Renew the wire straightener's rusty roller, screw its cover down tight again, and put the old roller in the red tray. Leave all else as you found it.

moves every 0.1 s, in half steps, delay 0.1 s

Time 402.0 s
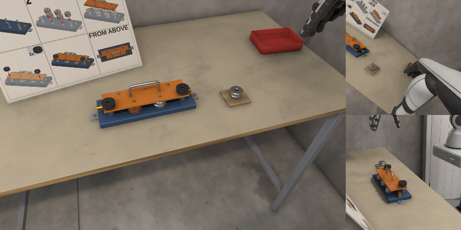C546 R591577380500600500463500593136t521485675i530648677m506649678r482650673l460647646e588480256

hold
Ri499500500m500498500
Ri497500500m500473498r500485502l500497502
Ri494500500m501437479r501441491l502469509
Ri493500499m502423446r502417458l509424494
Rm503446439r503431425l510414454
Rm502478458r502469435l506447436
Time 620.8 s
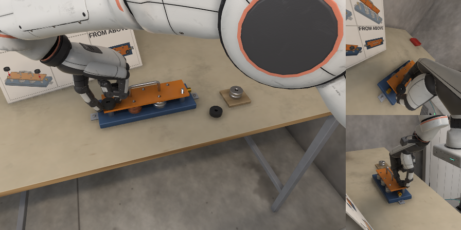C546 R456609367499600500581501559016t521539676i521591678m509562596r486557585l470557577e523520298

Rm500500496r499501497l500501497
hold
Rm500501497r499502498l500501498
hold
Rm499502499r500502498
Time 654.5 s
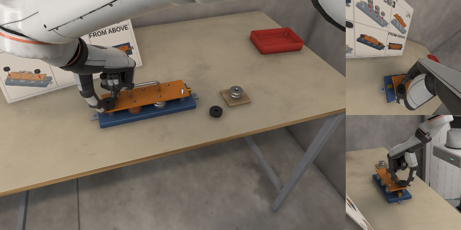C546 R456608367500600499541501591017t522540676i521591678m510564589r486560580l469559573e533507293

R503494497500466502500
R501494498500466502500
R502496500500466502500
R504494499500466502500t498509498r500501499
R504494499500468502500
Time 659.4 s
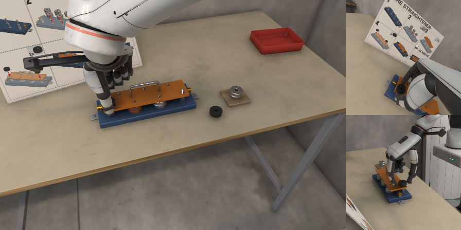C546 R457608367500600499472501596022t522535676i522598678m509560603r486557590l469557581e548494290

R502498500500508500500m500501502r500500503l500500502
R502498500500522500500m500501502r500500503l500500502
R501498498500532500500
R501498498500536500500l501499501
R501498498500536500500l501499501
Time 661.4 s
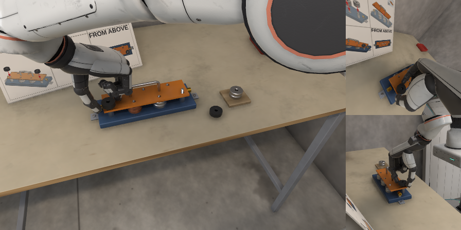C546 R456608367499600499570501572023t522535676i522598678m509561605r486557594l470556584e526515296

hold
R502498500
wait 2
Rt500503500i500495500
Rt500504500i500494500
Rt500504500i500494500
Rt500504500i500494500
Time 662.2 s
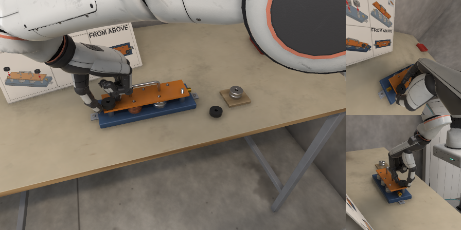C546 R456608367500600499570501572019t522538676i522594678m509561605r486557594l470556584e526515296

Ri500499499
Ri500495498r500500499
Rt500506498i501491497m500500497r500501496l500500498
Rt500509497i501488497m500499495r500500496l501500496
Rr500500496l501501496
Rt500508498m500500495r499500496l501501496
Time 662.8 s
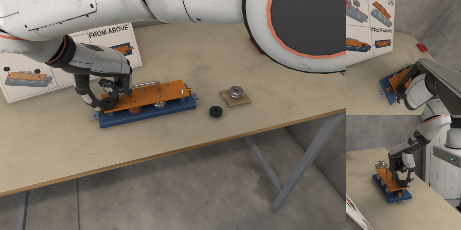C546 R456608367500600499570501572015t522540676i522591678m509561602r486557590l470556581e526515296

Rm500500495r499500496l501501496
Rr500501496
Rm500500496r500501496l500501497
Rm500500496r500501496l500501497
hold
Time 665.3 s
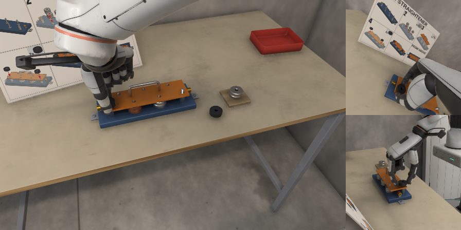C546 R457608367501600500482500598017t522540676i521591678m510564589r486561579l469559572e546496290

hold
hold
R502498500500500500500
R502496500
hold
R504494499
R504498499
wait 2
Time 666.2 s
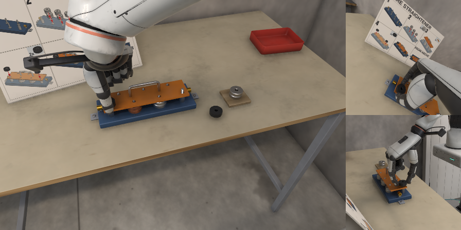C546 R457608367500600499472501596017t522540676i521591678m510564589r486561579l469559572e548494290

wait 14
Rt500505499i501494499
Rt500501500i500499500
Rt500499500i500501500
Rt500498500i500501500
Rt500498500i500502500
Rt500498500i500502500
hold
Ri500503500m500498506r500498505l501498505
Rt499500500m500497510l500498505
Rt499500500m499498512r500497509l501498508
Rr500499506l501498506
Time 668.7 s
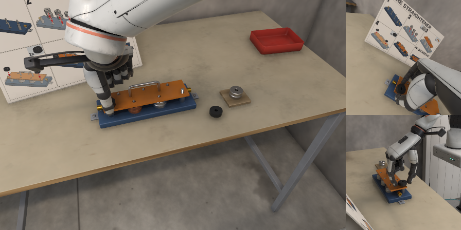C546 R457608367500600499472501596022t522536676i521596678m510562594r486559583l469557576e548494290

Rt500499500m499501506r500500505l500500504
Rm500500503r500500503l500500502
Rm500501503r500500503l500500503
Rl501500502
R502498500500506500500r500499502l501500502
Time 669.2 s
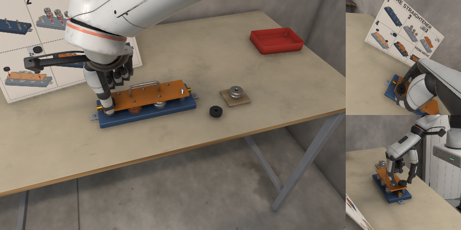C546 R457608367500600499472501596022t522536676i522598678m509561604r486558591l469556582e548494290

R502498500500520500500m500500501l501499501
R501498498500532500500r500499501
R501498498500536500500
R501498498500536500500
R502498500502534500500
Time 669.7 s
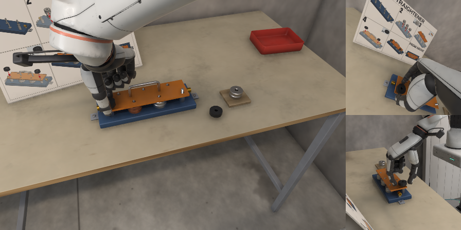C546 R457608367499600499493501600023t522536676i522598678m509562605r486557594l470555585e545497290

R500498500501534498500
R500498498500534498500
R501500498500534498500
R502500500500534500500
R502498500500534500500
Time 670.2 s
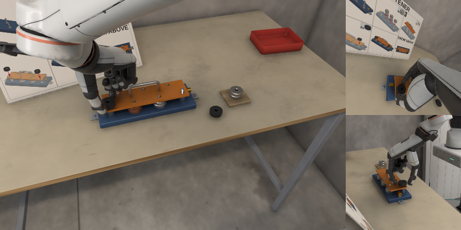C546 R456608367499600499525501597023t522536676i522598678m509562605r486557594l470555585e538502291

R502498500500532498500
R501498498500532498500
R501498498500532498500
R502500500500530500500
R502500500500530500500
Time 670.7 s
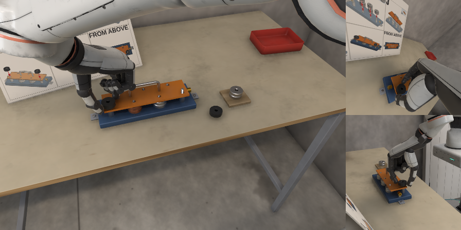C546 R456608367499600499554501584023t522536676i522598678m509562605r486557594l470555585e530509293

R504498499500530500500
R502498500500518500500
hold
hold
R504498499
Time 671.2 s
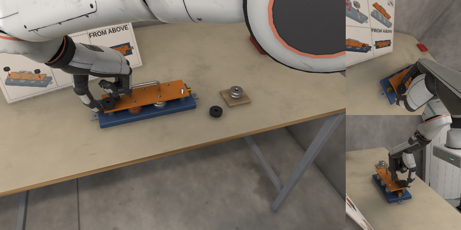C546 R456608367499600500570501572023t522536676i522598678m509562605r486557594l470555585e526515296

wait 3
Rt500502501i500496500
R504498499t500504501i500494500
Rt500504500i500494500
Rt500506500i500494500
R502496500t500502499i500498499
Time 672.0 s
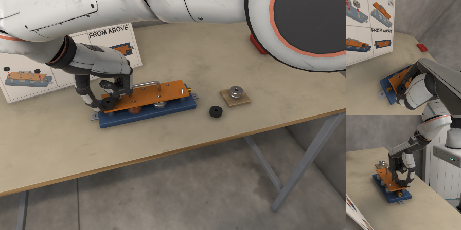C546 R456608367499600500569501572018t522538677i522593678m509562605r486557594l470555585e527514296

Rt500505499i500495499m500500499r500500499l500500499
Rt500509498i501491498m500500496r500500496l500500497
Rt500511497i501489497l501501496
Rm500500495r500500496l501501496
Rt501512497i502489497m500500495r500500496l501501496
Rr500500496
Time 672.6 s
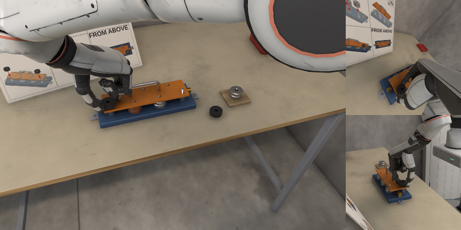C546 R456608368499600500569501572015t521540677i521591678m509562601r486557589l470556581e527515296

Rm500500496r500501496l501501497
Ri501489497m500500496r500501496l500501497
hold
Rm500500496r499501496l500501497
Rm500500496l500501497
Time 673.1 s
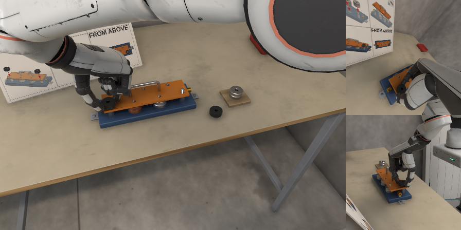C546 R456608368499600500569501572015t522540676i522591678m509562594r487558583l470557576e527515296

hold
Rm500502498r500502499l500501498
hold
hold
R502496500500498500500m500500499r499502499
R502496500500486500500
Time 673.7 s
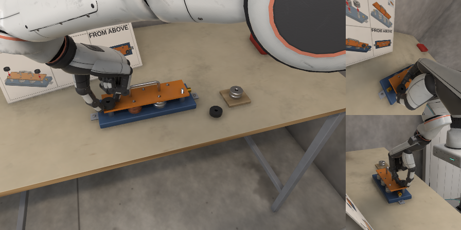C546 R456608368499600500569501572016t521540676i522591678m510564589r486560580l469559572e527515296

R502496500500472500500
R504496499500468500500
R504496499500468500500
R504496499500468502500
R504494499500468502500
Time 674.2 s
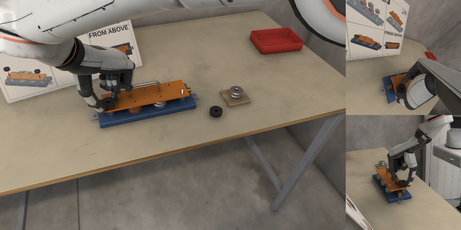C546 R456608367500600499548501588016t522540677i521591678m510564589r485561579l469559572e531509293

R503494497500468502500
R501496498500468502500
R502494500500466500500
R502494500500466500500
R502496500500466502500
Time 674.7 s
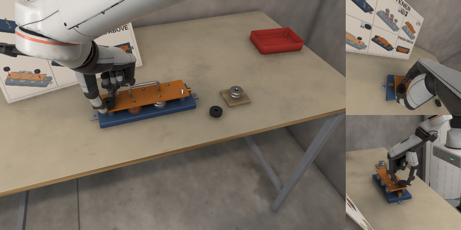C546 R456608367501600499518501598016t522540677i521591678m510564589r485561579l469559572e538502291

R504494499500466502500
R504494499500466502500
R502494500500466502500t499512497
R502494500500464502500
R504494499500466502500
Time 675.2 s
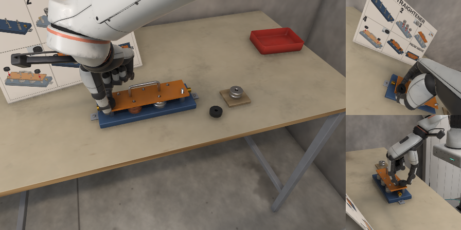C546 R456608367501600499486501599016t522540677i521591678m510564589r485561579l469559572e545496290

R504494499499478502500
R502494500499492502500
hold
hold
R502498500500500500500
R502496500
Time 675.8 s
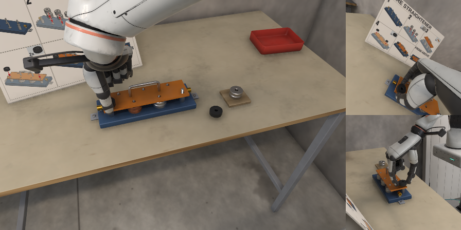C546 R456608367500600499472501596016t522540676i521591678m510564589r485561579l469559572e548494290

hold
R501494498
hold
R502498500
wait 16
Rt500507499i501493499
Rt500502500i500498500
Rt500499500i500501500
Rt500499500i500501500
Rt500498500i500502500
Rt500498500i500502500
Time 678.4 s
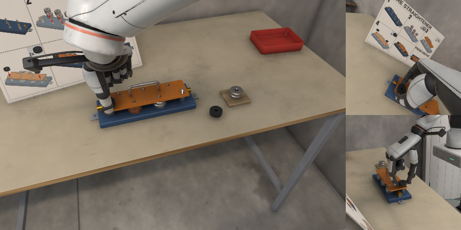C546 R456608367500600499472501596019t521538677i521593678m510564588r485561579l469559572e548495290

Rt500497499i500503499
Rt500498500i500503500m500500503r500499502l500499502
Rt500499500m500498509r500500505l501497507
Rm499497511r500498505l501498505
Rm500497507r500497509l502497505
Rm500498505l501499506
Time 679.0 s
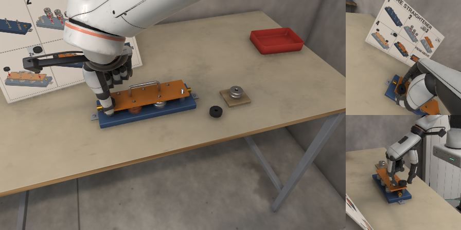C546 R456608367500600499472501596023t521535677i521597679m509561597r486560584l469557577e548495290

Rm500500503r500501505
Rm499500503r500500503l500501504
Rm499501503r500500502l500500502
Rt500499500i500501500
R502496500500502500500m500501502r500499501
R502498500500506500500m500502502
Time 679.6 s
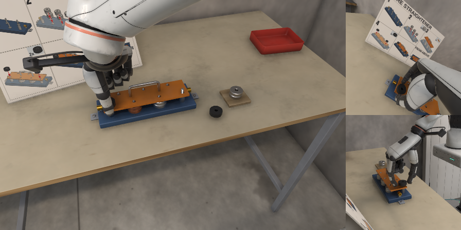C546 R456608367500600499472501596022t521535677i521598679m509560603r486558593l469555584e548495290

R502498500500510500500
R503498497500514500500
R503498497500520500500
R501498498502524500500
R502498500502530500500
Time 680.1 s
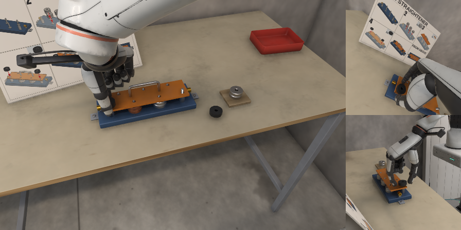C546 R456608367500600499483501599024t521535677i522599679m509561605r486557593l469555584e546496290

R502498500500534500500
R504498499500534500500
R503498497500534500500
R501498498501534498500
R502498500501534498500
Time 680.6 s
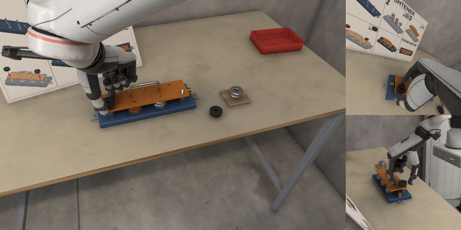C546 R456608367499600499515501599025t521535677i522599679m509561605r486557593l469555584e540500290

R502498500500534498500
R504498499500534500500
R501498498500534500500
R501498498500534498500
R502498500500534498500
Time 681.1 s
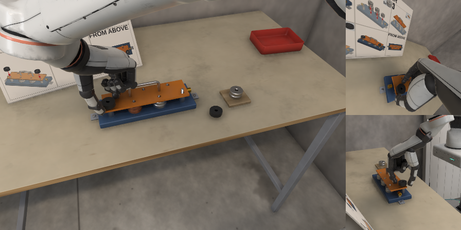C546 R456608367499600500546500589025t521535677i522599679m509561605r486557593l469555584e533506292

R504498499500534500500
R504498499500534500500
R502498500500534500500
R502500500500534498500
R504500501500534498500
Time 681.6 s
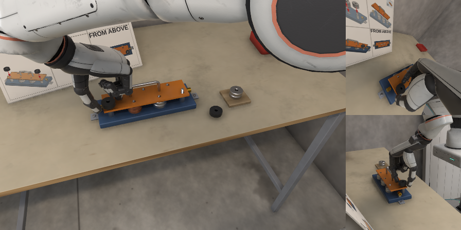C546 R456608367499600501570500572025t521535677i522599679m509561605r486557593l469555584e526515296

R504500501498530500500
R502498501498524500500
R502498500500520500500
R502498500500514500500
R504498499500508500500
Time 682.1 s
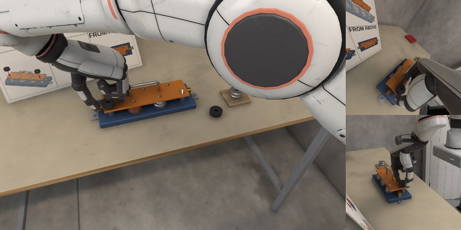C546 R456608367500600501588500548025t521535677i522599679m509561605r486557593l469555584e521525300

R504498501500504500500
R502498500500502500500
hold
hold
Rt500501500i500497499
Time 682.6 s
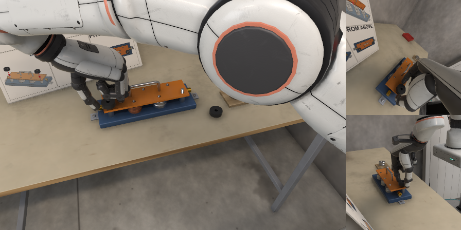C546 R456608368500600501590500544025t521535677i522599679m509561605r486557593l469555584e520527300

Rt500505500i500493499
hold
Rt500505500
Rt500499500i500496500
Rt500503499i500498499
Rt501507498i501494498m500500497r500501497l501501498
Rt501510498i501492498m500500495r500500496l501501496
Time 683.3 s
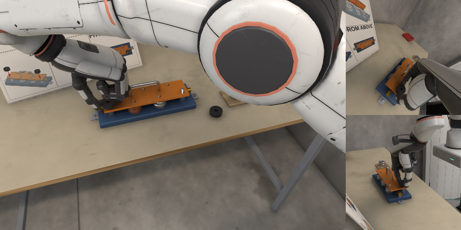C546 R456608368500600500590500544018t521538677i522593678m509562605r486557593l469555584e520527300

Rr500500496
Rm500500495r500500496l501501496
Ri501492498m500500496r500500496l501501497
Rm500500496r500501496l501501497
Rm500500496r500501496l500501497
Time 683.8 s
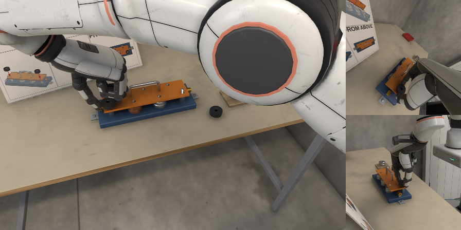C546 R456608368500600501590500544016t522540676i522592678m509562597r486557587l470557578e520527300

Rm500500496r500501496l500501497
Rm500500496r500501496l500501497
Rm500501496l500501497
Rr499501498
Rm500502498r499502498
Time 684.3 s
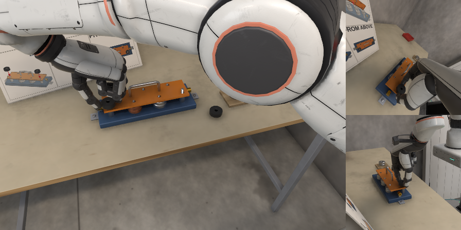C546 R456608368500600500590500544017t522540676i522592678m509563591r486559581l469559573e520527300

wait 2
R504498499500498500500
R504498499500486500500
R502496500500476500500
R502496500500472500500
R502498500500470500500
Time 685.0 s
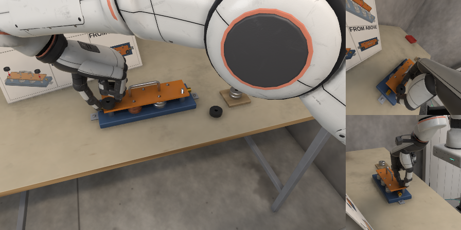C546 R456608368500600500585500552017t522539676i522592677m509564589r486560580l469559572e521524299

R503496497500470502500
R503494497500470502500
R501494498502470500500
R502496500502470500500
R502496500500470502500
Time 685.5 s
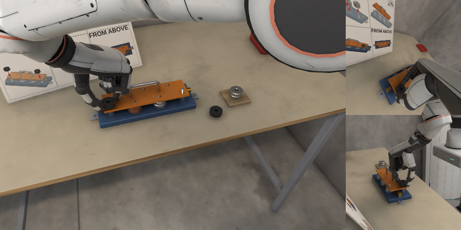C546 R456608367500600500569500572017t522539676i522592678m509564589r486560580l469559572e527514295

R504494499500470502500
R504494499500470500500
R502494500500470500500
R502496500500470502500
R504496499500470502500
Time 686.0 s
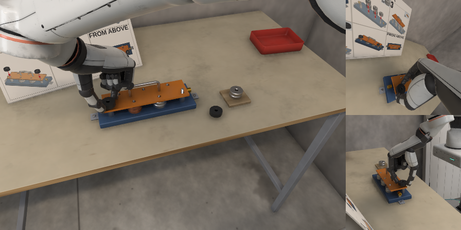C546 R456608367501600500543500590017t522540676i522592678m509564589r486560580l469559572e533506292

R503494497500470502500
R503496497500470502500
R504496499500470502500t499509498r500501499
R502494500500472500500
R502496500500482500500
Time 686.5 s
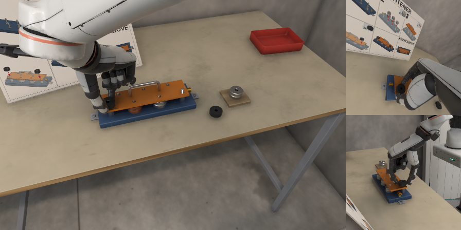C546 R457608367500600500515500599017t523540676i522592678m509564589r486560580l469559572e540500290

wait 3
R502498500t499505499i500495499
Rt500501500i500499500
Rt500499500i500501500
Rt500499500i500502500
Rt500498500i500502500
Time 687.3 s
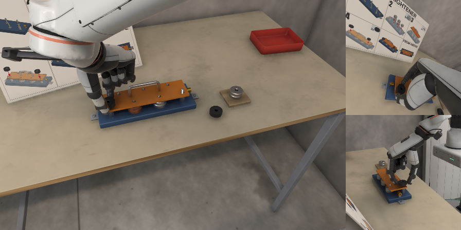C546 R456608367500600500507500600019t522539677i522593678m509564589r486561579l469559572e541499290

Rt500497500i500503500
Rt500496500i500503500
Ri500503500m500499505r500499502l501498503
Rt500498500i500502500m500499508r500499505l500499505
Ri500502500m500500508r500495507l501496506
Rm500499505r500498508l501498507
